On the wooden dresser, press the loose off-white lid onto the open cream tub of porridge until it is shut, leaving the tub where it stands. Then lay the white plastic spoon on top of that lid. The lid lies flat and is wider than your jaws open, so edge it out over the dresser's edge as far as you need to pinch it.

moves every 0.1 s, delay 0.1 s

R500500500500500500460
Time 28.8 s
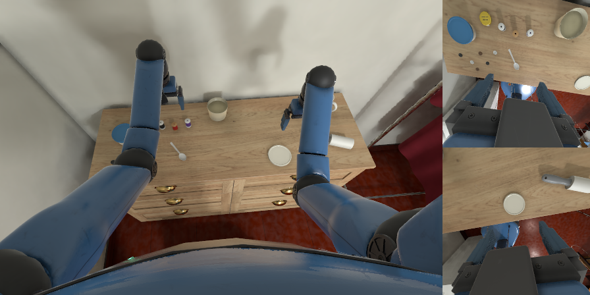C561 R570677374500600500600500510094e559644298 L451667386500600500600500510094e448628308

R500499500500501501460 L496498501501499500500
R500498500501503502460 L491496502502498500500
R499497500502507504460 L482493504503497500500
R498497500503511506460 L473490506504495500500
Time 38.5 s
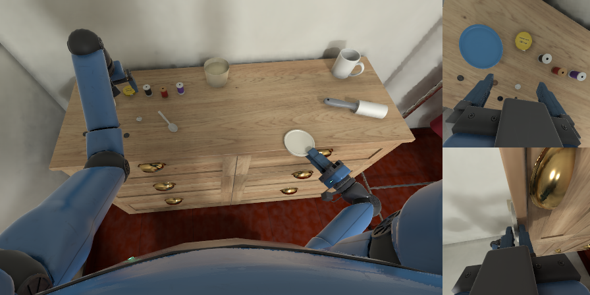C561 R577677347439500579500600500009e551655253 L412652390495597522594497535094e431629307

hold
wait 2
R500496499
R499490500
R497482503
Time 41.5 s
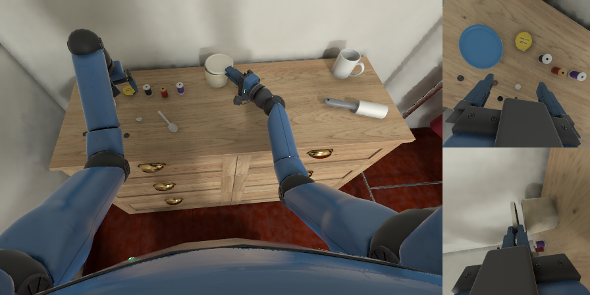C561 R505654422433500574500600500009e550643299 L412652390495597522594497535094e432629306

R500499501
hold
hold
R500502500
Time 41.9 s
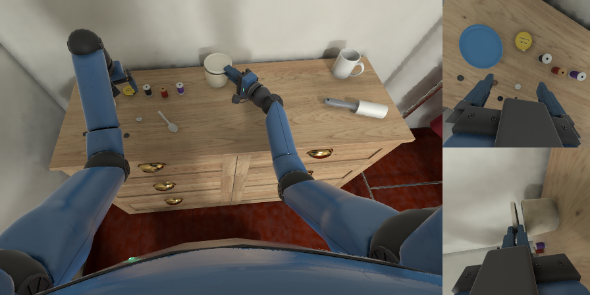C561 R504654423433500574500600500009e550642301 L412652390495597522594497535094e431629307

R500504500
R500506500
R500508500
R499507500
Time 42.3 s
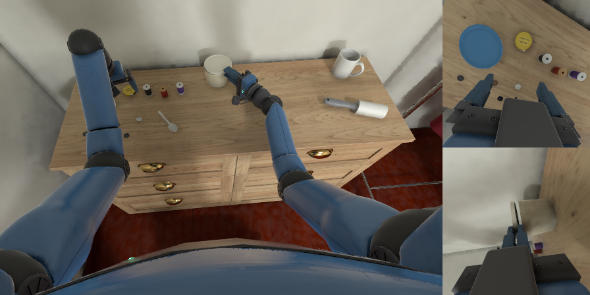C561 R504656423433500574500600500009e550642301 L412652390495597522594497535094e431629307

R499504500500500500521
R500502500
hold
hold
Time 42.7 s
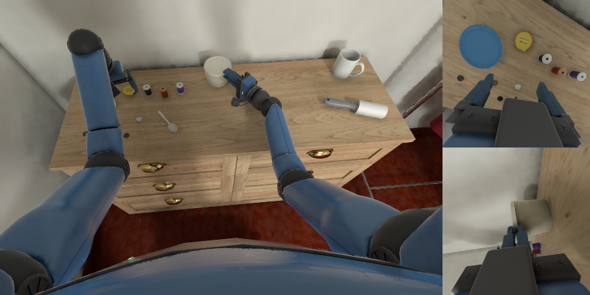C561 R504658423433500574500600500017e549642302 L412652390495597522594497535094e431629306

hold
hold
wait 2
R502500497
R504499494
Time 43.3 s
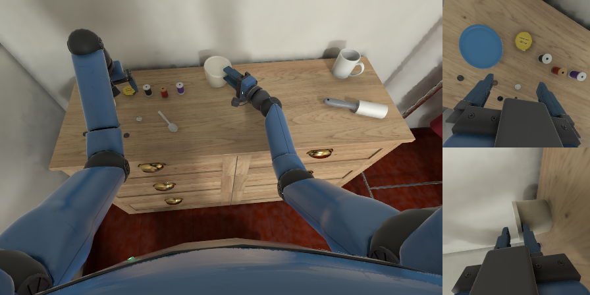C561 R504658423433500574500600500030e549642302 L412652390495597522594497535094e431629306

R505496493
R505492494
R502492498
R498494502
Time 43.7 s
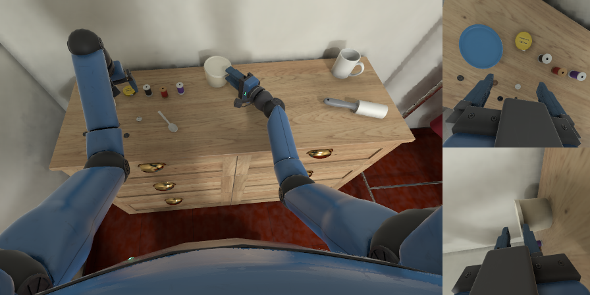C561 R506656421433500574500600500030e550644299 L412652390495597522594497535094e431629307

R495497505
R494500506
R495500505
R497500504
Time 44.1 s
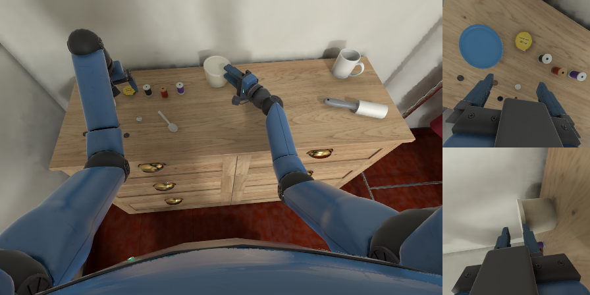C561 R504655423433500574500600500030e550643300 L412652390495597522594497535094e431629306

R500500501
R501499498
R503496495498500498500
R504492495495500496500
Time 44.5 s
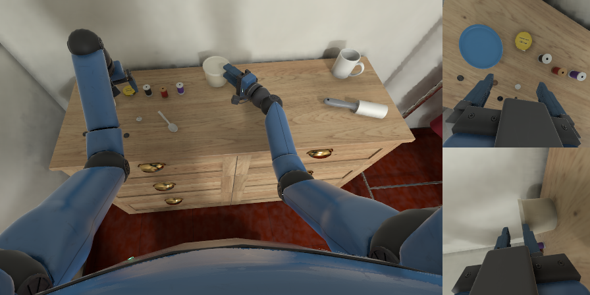C561 R504655423433501574501600499030e549642301 L412652390495597522594497535094e431629306

R502488497492500493500
R500486500489500490470
R497489504487500488500
R494494508486500488500
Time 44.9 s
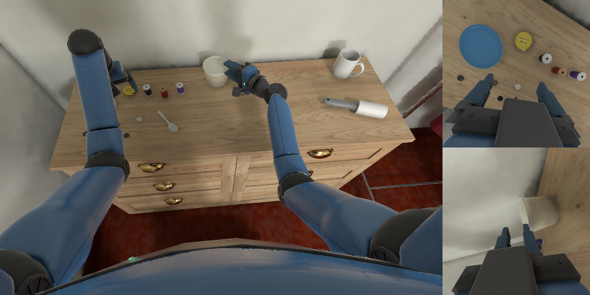C561 R504650422434519572513598486030e550643300 L412652390495597522594497535094e431629307

R492498510486500488500
R490500511486501488500
R490502512486501487500
R490503511486500487500
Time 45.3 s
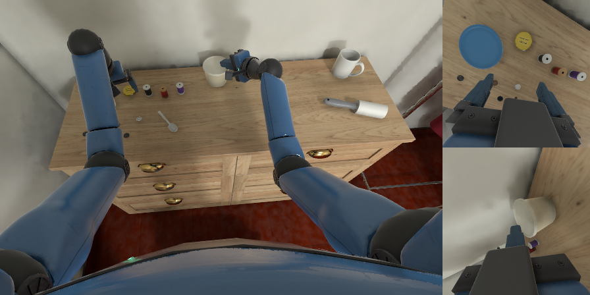C561 R500649427441546566531589466000e546637309 L412652390495597522594497535094e431629306

R490504511487500488500
R490506511487500488500
R491506511486500488500
R491505510487500488500
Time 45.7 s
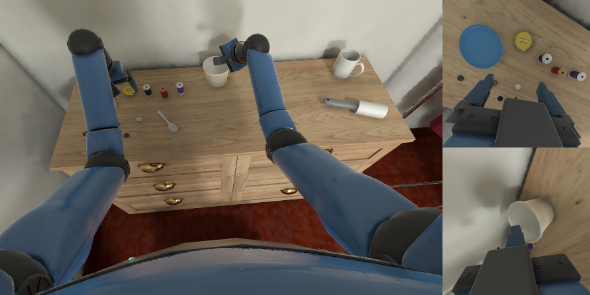C561 R496652432452569554546572449000e540625321 L412652390495597522594497535094e431629306

R492504508490500491500
R494502505493500493500
R498501502496500496500
hold
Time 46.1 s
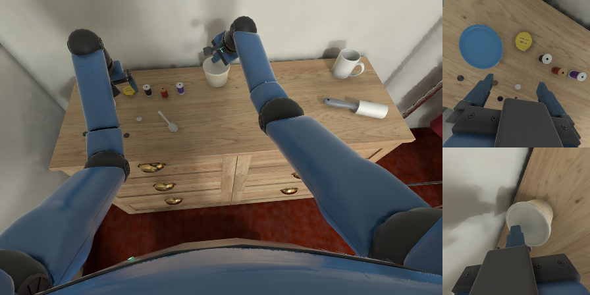C561 R493653435461582543555558440000e535609332 L412652390495597522594497535094e432629306

hold
hold
R500503500
R500506500
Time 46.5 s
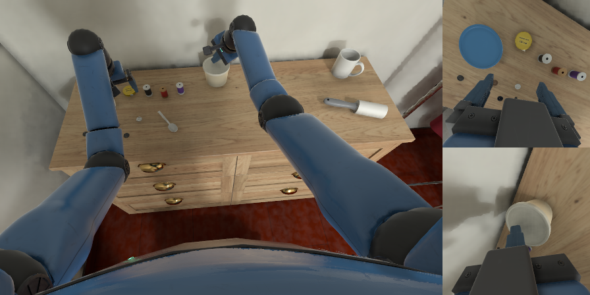C561 R493654435462582543555557439000e534607333 L412652390495597522594497535094e431629306

R500509499
R500512498
R500513498
R500515498
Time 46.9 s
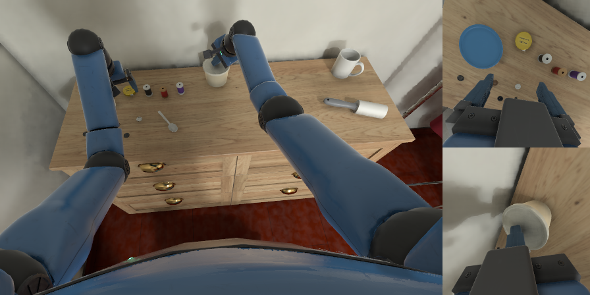C561 R493657435461581543555558440000e534608333 L412652390495597522594497535094e431629307

R501518498
R501519498
R500519498
hold
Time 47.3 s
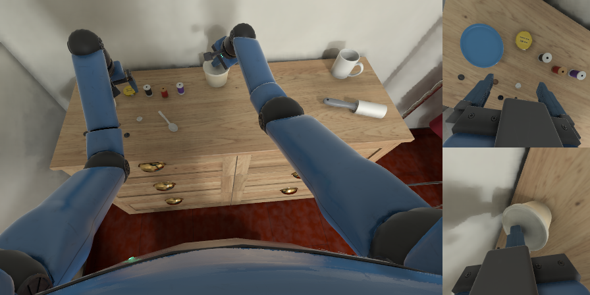C561 R493658436461580545554559441000e534608333 L412652391495597523594497535094e431629308

hold
R500514498
R500508499
R499498498498498498500
R497487497500495497530
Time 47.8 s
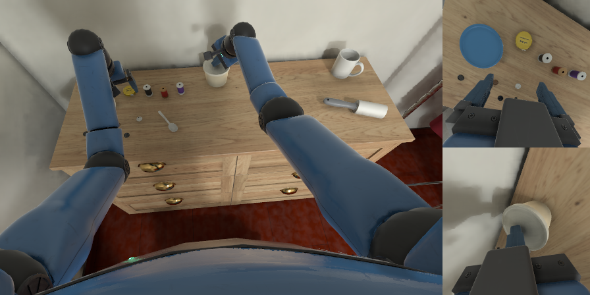C561 R493657435461581544555558440000e534608332 L412652390495597522594497535094e431629307

R492482492503491495500
R487483485506488493500
R482491477507486492500
R479497474506485492500
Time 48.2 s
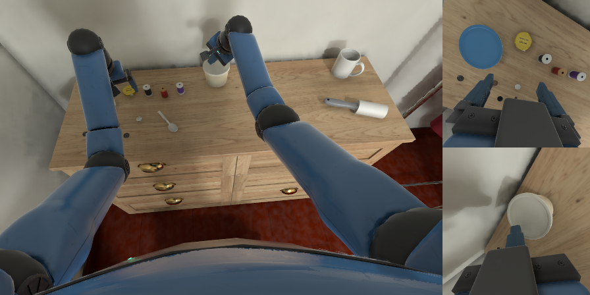C561 R488651430462582543568556453000e533612329 L412652390495597522594497535094e431628307

R477500473506484492500
R477501473507484491500
R477503472507485491500
R477504473507485492500
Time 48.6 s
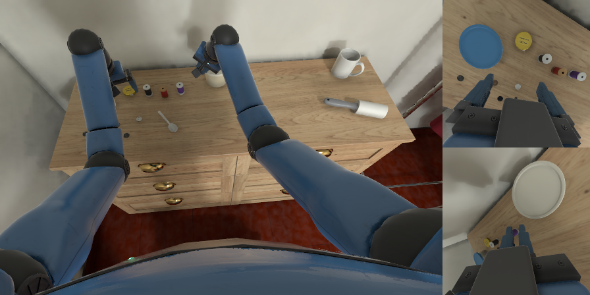C561 R478651418463582542584550478022e529621321 L412652390495597522594497535094e431628306

R478508473506485492500
R479511474506485492500
R479512475507484492500
R479513475507484492500
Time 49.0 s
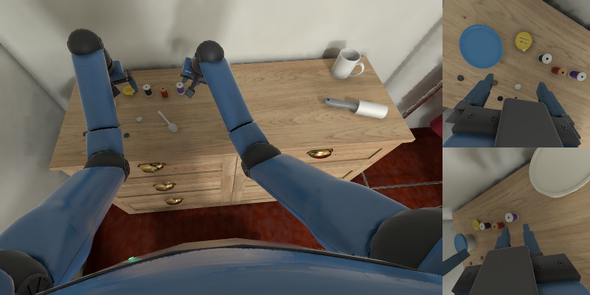C561 R469655406463583542592540503030e525628313 L412652390495597522594497535094e431628307

R479513474507485492500
R479513474507485492500
R479513474507485491500
R478513474506485491500
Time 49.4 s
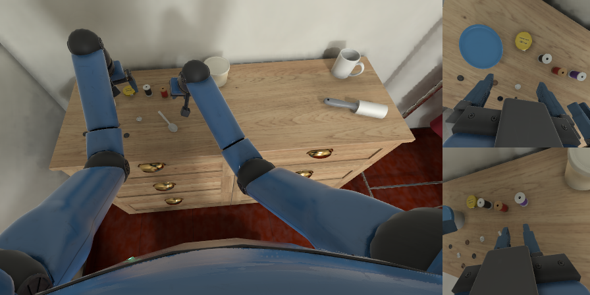C561 R459661394463583543592526530030e523633305 L412652390495597522594497535094e431628307

R479513475506485492500
R481512477507485492500
R484512480507485492500
R488511485506486493500
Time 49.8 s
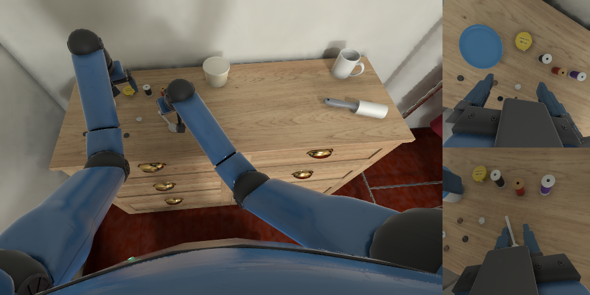C561 R451667383464583543585509552030e520637298 L412652390495597522594497535094e431629307

R493509490504490495500
R496505494503493497500
R498502498
hold
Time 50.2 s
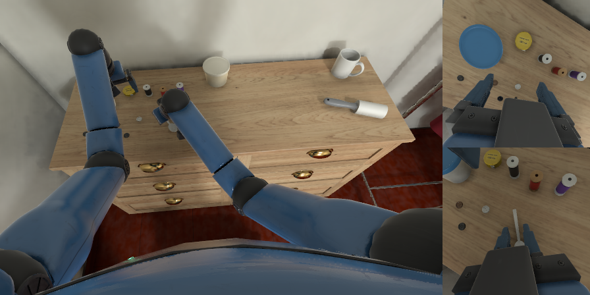C561 R448670379464583543577500564030e519638295 L412652390495597522594497535094e431629306

hold
R500502500
R500505500
R501508500
R501511500
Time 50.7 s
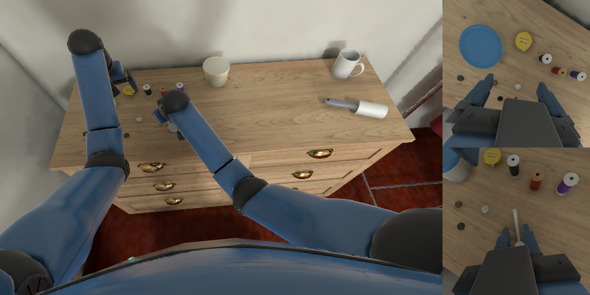C561 R447671380464583543577500564030e519639294 L412652390495597522594497535094e431629307

R501510499
R501506499
R500503500500500499500
hold
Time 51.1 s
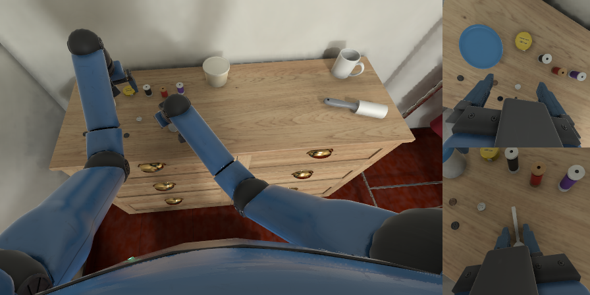C561 R448675379464583543577500564030e520639294 L412652390495597522594497535094e431629306

hold
R501499499500500500470
hold
R500500500
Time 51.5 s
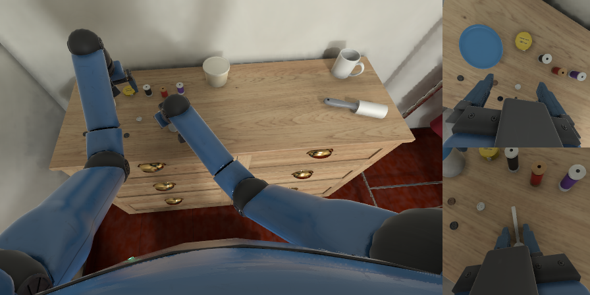C561 R448676379464583543577500564030e520639294 L412652390495597522594497535094e431629306

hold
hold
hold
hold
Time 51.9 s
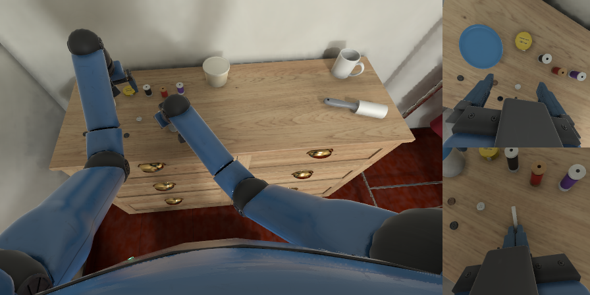C561 R448676380464583543577500564006e520639294 L412652390495597522594497535094e431629306

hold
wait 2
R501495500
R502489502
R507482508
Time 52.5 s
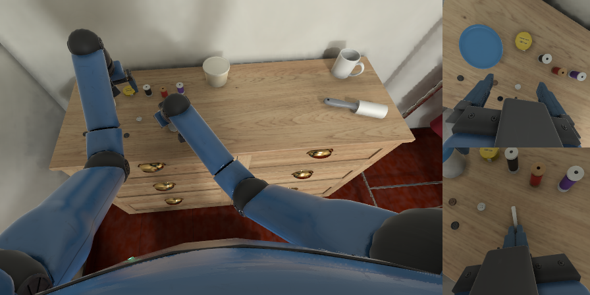C561 R448674380464583543577500564006e520639294 L412652390495597522594497535094e431629306

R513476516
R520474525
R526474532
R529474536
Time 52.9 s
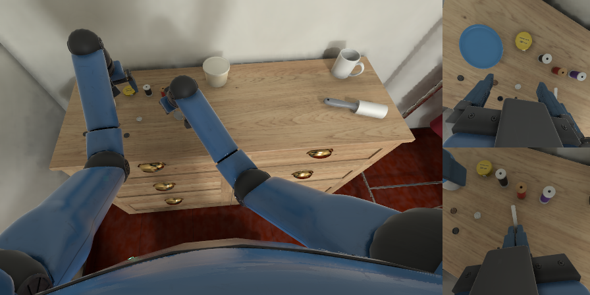C561 R455664389464583543577500564007e521636299 L412652390495597522594497535094e431629307

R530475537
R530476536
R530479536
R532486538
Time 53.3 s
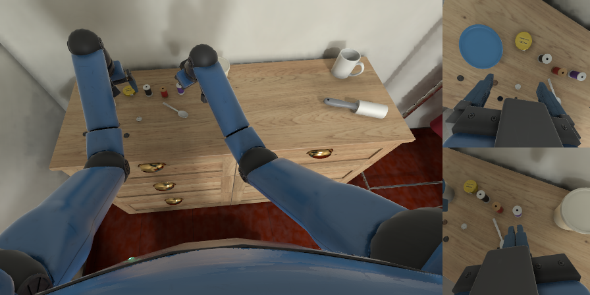C561 R468653405464583543576500564003e523629310 L412652390495597522594497535094e431629306

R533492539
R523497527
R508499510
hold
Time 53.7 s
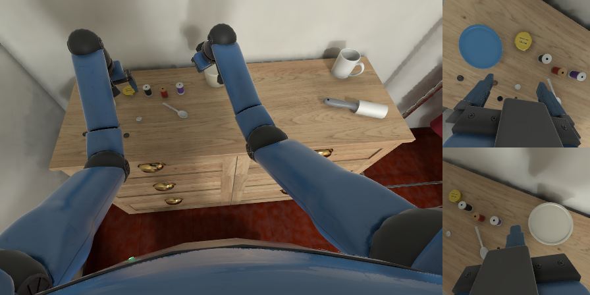C561 R479650419464583543576500564000e528621321 L412652390495597522594497535094e431629306

hold
R496501495500499500530
R491504490500497500500
R482508482500496500500
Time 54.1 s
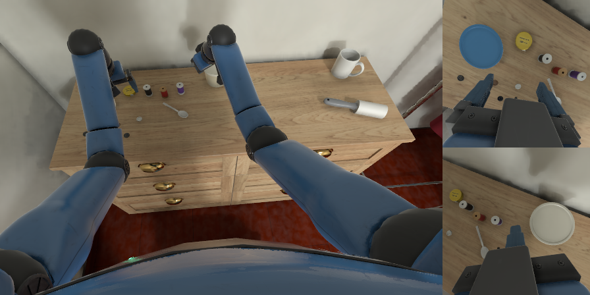C561 R478651418464583542576500565000e528621321 L412652390495597522594497535094e432629307

R475513475500494500500
R472518472500493500500
R471522471500492500500
R472523471500492500500
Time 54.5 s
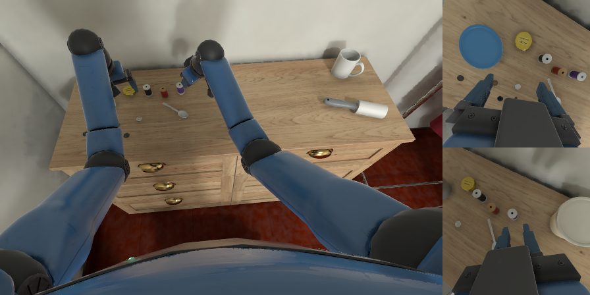C561 R467657407460583539569500572030e525626315 L412652390495597522594497535094e432629307

R473523473500492500500
R477521477500493500500
R482518481500493501500
R488512487500495501500
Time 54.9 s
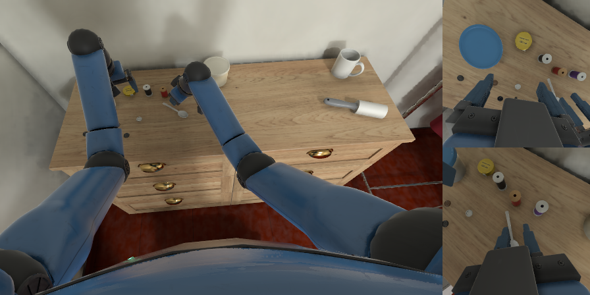C561 R456667395456583534560500580030e522631308 L412652390495597522594497535094e431629307

R493507493500497500500
hold
hold
hold
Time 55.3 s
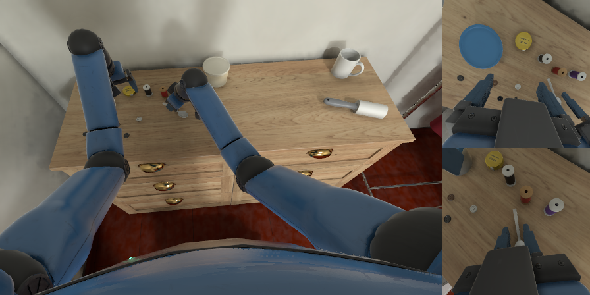C561 R453670393454583532557500582030e522632306 L412652390495597522594497535094e431629306

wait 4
R500502500
R500505500
R501509500
R501511500
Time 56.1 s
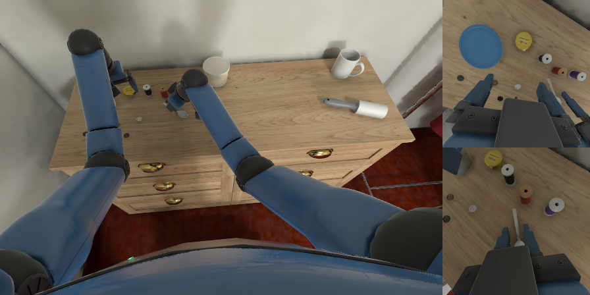C561 R453671393454583532557500582030e522632306 L412652390495597522594497535094e431629306

R500510500
R500506500
R500503500
hold
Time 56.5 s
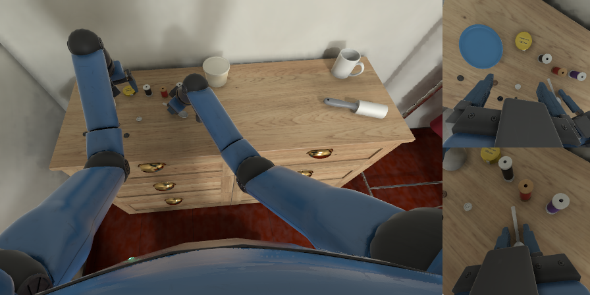C561 R453675393454583532557500582030e522632306 L412652390495597522594497535094e431629306

hold
R500499500500500500470
hold
hold
hold
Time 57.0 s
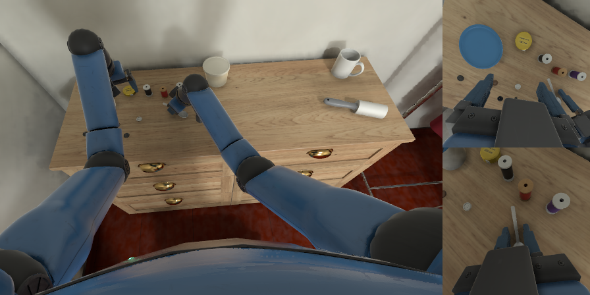C561 R453676393454583532557500582030e522632306 L412652390495597522594497535094e431629306

hold
hold
hold
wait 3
R500494499
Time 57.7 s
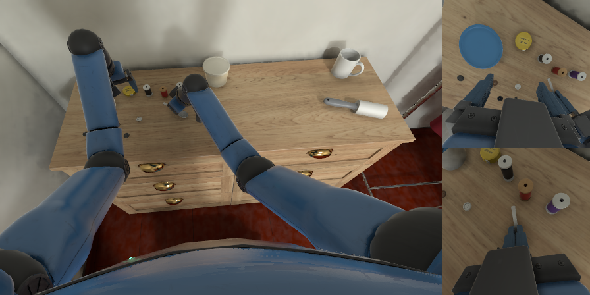C561 R453676393454583532557500582006e522632306 L412652390495597522594497535094e431629306

R500487499
R500479500
R501472501
R506470506500502500500
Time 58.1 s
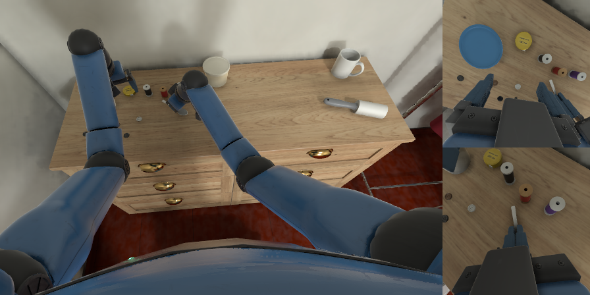C561 R453670393454583532557500582006e522632306 L412652390495597522594497535094e431629306

R512470513500504500500
R520473522500505500500
R527477529500507500500
R531480533500509500500
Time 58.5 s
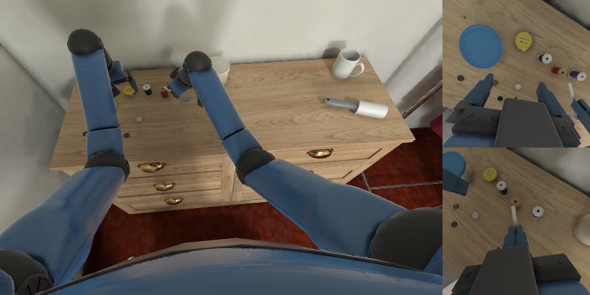C561 R459657399456583535561500579006e522629311 L412652390495597522594497535094e432629307

R533484535500509500500
R534490536500509500500
R534495536500509500500
R534498537500509500500
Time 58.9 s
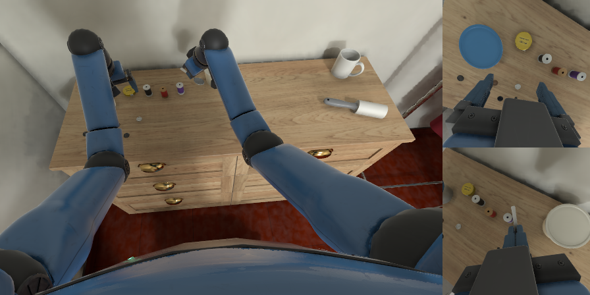C561 R473651414461583540571500570006e526622319 L412652390495597522594497535094e431629306

R534500537500508500500
R531503532501507500500
R526506526501506500500
R517509517
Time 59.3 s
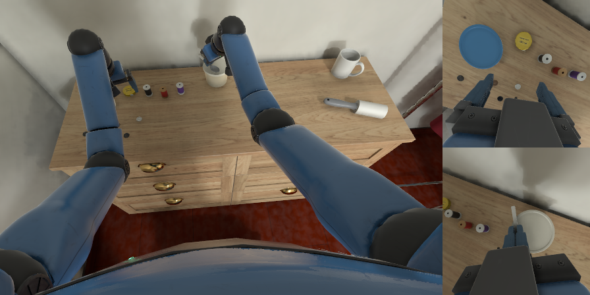C561 R488651430466583544579501561006e531612328 L412652390495597522594497535094e431629306

R508510509500502499500
R503508504
R500503501
R500502499
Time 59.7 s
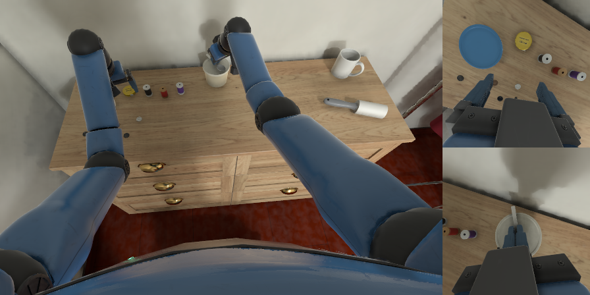C561 R493655436468583546582500558006e532607332 L412652390495597522594497535094e431629306

hold
hold
hold
R500500500500500500520
hold
